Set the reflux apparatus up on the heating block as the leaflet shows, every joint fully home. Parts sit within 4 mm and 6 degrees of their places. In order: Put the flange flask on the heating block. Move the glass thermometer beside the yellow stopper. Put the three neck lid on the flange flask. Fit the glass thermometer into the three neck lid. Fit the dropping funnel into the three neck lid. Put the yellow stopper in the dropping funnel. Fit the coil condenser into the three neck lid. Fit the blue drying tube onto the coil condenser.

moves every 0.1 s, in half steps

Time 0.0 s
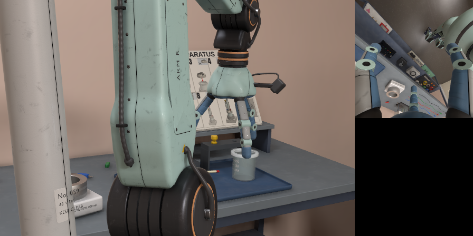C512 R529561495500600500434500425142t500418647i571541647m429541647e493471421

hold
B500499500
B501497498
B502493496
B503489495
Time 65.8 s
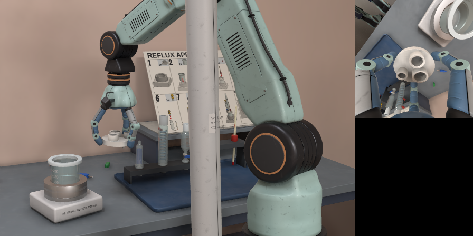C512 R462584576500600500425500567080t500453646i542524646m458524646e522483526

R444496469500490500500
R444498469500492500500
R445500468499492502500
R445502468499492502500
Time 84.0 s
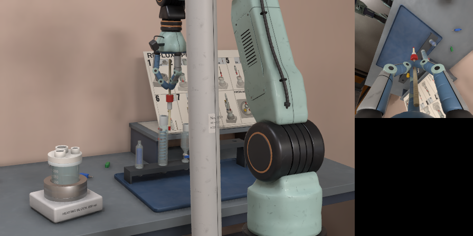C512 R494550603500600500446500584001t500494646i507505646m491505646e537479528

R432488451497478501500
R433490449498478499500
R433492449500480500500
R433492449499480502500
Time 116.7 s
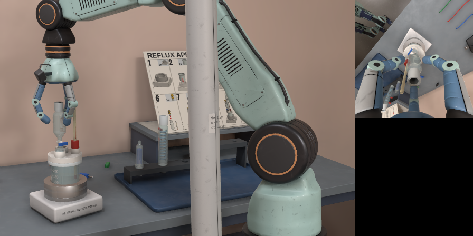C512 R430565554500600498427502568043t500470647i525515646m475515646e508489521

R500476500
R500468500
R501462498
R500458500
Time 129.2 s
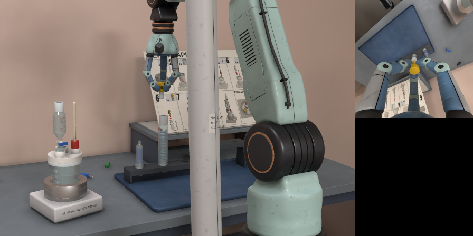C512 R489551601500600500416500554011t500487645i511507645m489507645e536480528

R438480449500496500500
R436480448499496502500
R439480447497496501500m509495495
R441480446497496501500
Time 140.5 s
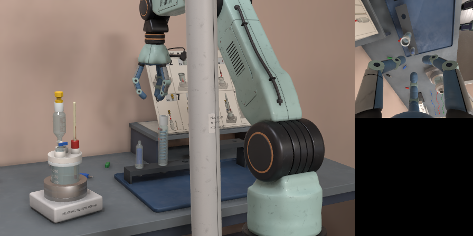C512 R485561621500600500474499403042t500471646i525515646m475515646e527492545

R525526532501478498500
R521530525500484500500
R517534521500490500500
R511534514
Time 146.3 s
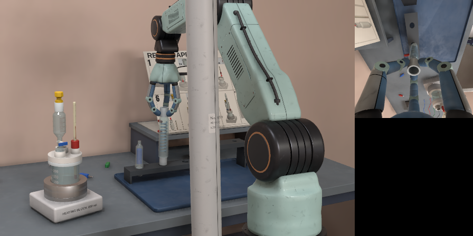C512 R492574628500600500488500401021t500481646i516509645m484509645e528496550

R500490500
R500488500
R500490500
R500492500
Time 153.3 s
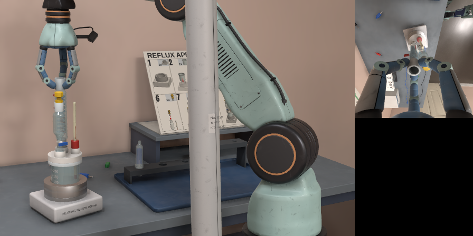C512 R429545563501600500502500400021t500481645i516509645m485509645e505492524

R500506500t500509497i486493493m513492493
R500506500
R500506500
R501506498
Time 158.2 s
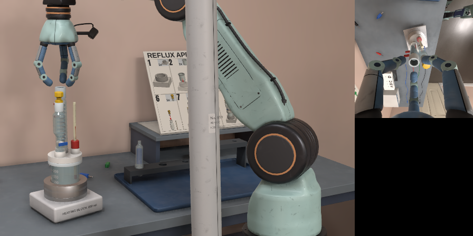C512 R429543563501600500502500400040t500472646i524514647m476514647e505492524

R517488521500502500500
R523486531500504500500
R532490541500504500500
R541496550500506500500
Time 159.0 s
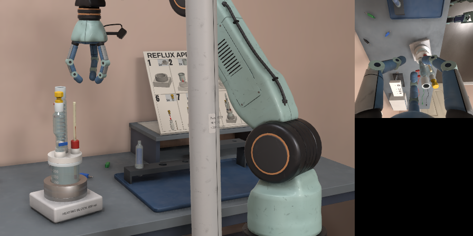C512 R445544583500600500494500400040t500472646i524514647m476514647e514490530

R558544574503510499500
R558544574501510498500
R558544574500510500500
R556544570502508501500
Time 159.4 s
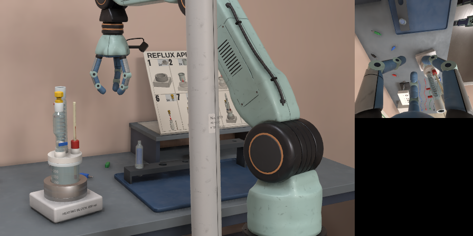C512 R458554600500600500486500401040t500472646i524514647m476514647e518491537

R550546563502508501500
R545552554500508500500
R538560546501506498500
R530564540503504499500
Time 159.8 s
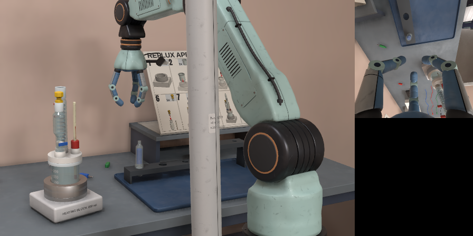C512 R468566612500600500481500402040t500472646i524514647m476514647e520494543

R521566530
R519564522500502500500
R513562515500502500500
R510556511
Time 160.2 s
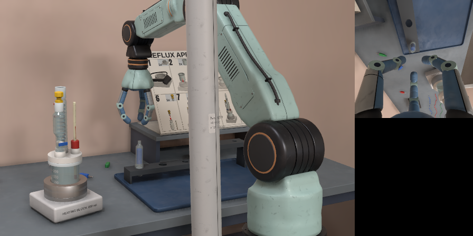C512 R473580617500600500479500402040t500472646i524514647m476514647e520497547

R506550505
R503542504500502500500
R502536501
R500534500
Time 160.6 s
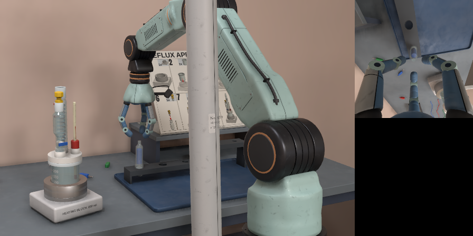C512 R474590618500600500478500402040t500472646i524514647m476514647e519500550

R500534500
R500534500
R500532500
R500530500
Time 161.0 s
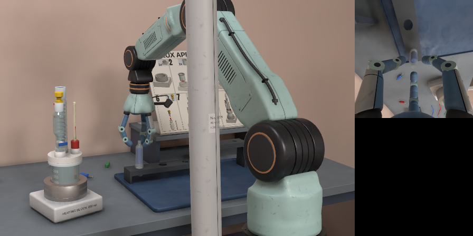C512 R474597618500600500478500402040t500472646i524514647m476514647e518502551

R500526500
R500520500
R500514500
R500510500
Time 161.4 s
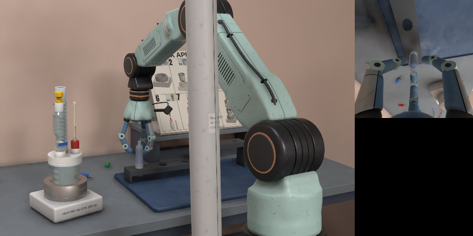C512 R474602618500600500478500402040t500472646i524514647m476514647e518503552

hold
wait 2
Rt500501500i497498499m503498499
R501502498t500504499i493496497m507496497
R503506499t500501500i498499499m502499499
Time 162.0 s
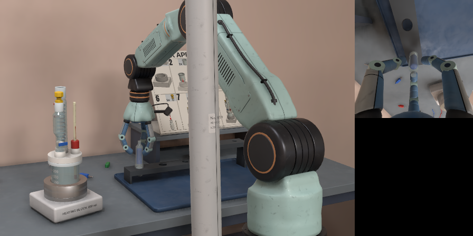C512 R474602618500600500478500402034t500473646i521512646m479512646e518503553

R502506501t500504499i494496498m506497498
R500506500t500499501i502501501m498501501
R500506500t500503499i497498499m503498499
R500506500t500502501i500500502m500500502
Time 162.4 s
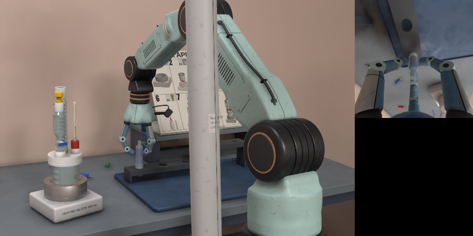C512 R474604618500600500478500402030t500475646i519511645m481511645e517504553

Rt500503501
Rt500500501i500500501m500500501
Rt500506497i491495496m508495496
Rt500501500i500501500m499500500
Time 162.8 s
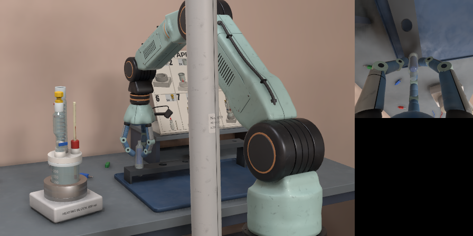C512 R474604618500600500478500402020t500480645i515509645m485509645e517504553

Ri502501501m498501501
hold
hold
Rt500505500i496498500m504498500
hold
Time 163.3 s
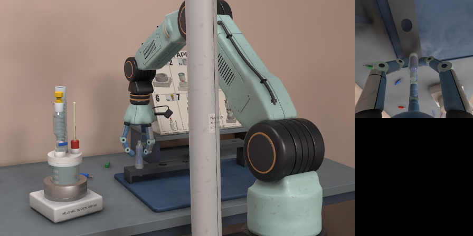C512 R474604618500600500478500402025t500480647i518510647m482510646e517504553

Rt500501500i499500500m501500500
Rt500504498i495497497m506497497
Rt500509496i489493494m511493494
Rt500513494i484491491m516491491
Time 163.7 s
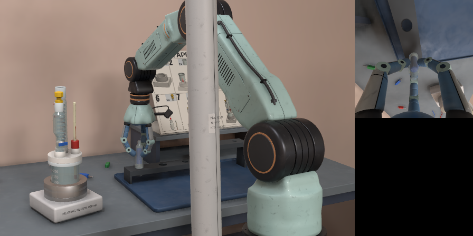C512 R474604618500600500478500402017t500483646i514508645m486508646e517504553

hold
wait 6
R500498500
R500494500
R500490500
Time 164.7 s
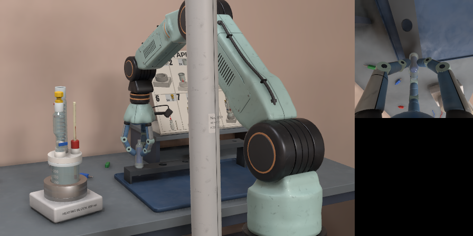C512 R474603618500600500478500402016t500484646i514508645m486508645e517504553

R500490500
R500490500
R500488500
R500488500
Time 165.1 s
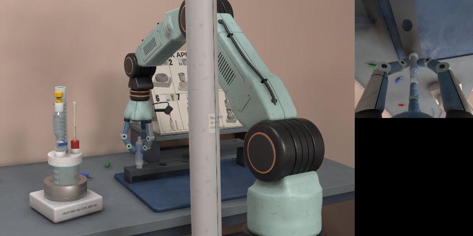C512 R474601618500600500478500402016t500484646i514508645m486508645e518503552

R500488500
R500488500
R500488500
R500488500
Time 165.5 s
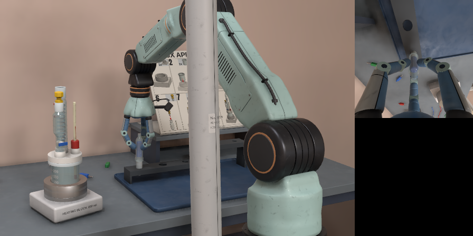C512 R474598618500600500478500402016t500484646i514508645m486508645e518502552

R500488500
R500490500
R500490500
R500492500
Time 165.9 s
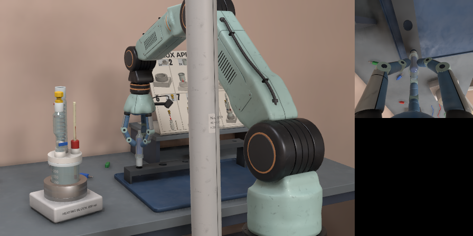C512 R474596618500600500478500402016t500484646i514508645m486508645e519501551

R500494500
hold
hold
hold
R500494500
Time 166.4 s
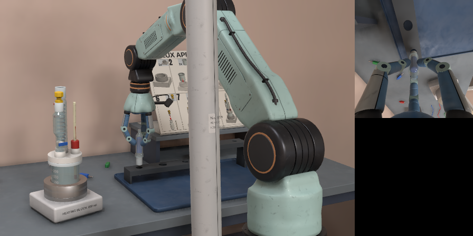C512 R474596618500600500478500402016t500484646i514508645m486508645e519501551

R498486499
R499474497500498500500
R498460495
R493444492500496500500
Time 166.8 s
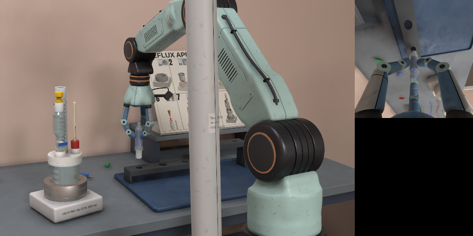C512 R474590618500600500479500402016t500484646i514508645m486508645e519499549

R488434488500496500500
R483426479500496500500
R478422472500494500500
R471420462500492500500
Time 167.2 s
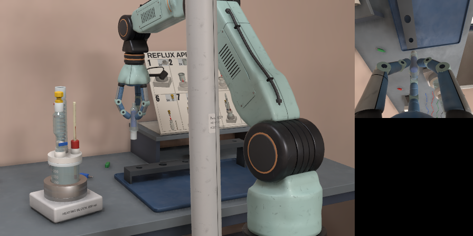C512 R469572612500600500484500401016t500484646i514508645m486508645e520495544

R465420457500492500500
R464416454498492499500
R465416453498492499500
R464416454500492500500
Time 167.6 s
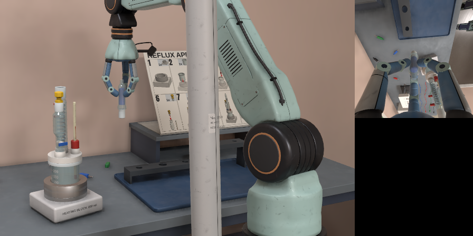C512 R461554602500600501490501401016t500484646i514508645m486508645e520491538

R462416454500492500500
R462418454498492499500
R462424454498492499500
R459432450500492500500i486493493m514491492
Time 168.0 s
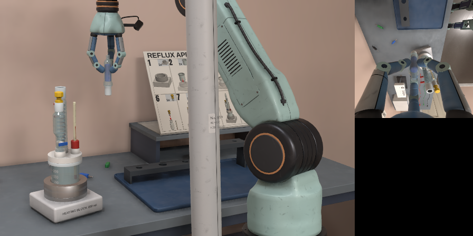C512 R454538593501600501495501400016t500484646i514508645m486508645e516490534

R456442447500492500500
R455454444498494499500
R455464446497494501500
R455474446
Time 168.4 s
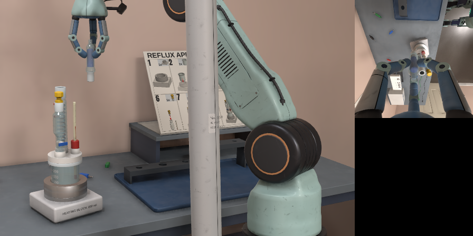C512 R443526580500600501501501400016t500484646i514508645m486508645e510492531

R458484447500496500500
R461492451500496500500
R462494454
R468500461
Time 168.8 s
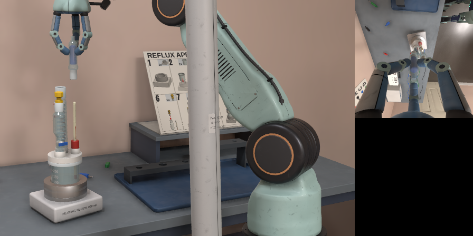C512 R434525569500600501502501400016t500484646i514508645m486508645e504495528

R471504467
R475506473
R481506478
R487506485
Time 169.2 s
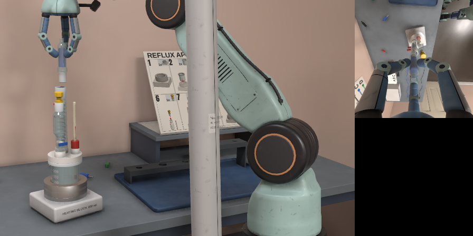C512 R430526564500600501502501400016t500484646i514508645m486508645e501496526

R492506489
hold
R497502496
R498502499
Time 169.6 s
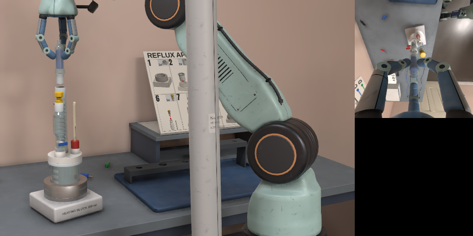C512 R429527563500600501502501400016t500484646i514508645m486508645e500496525

hold
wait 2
Ri487492493m515492492
hold
R500502500
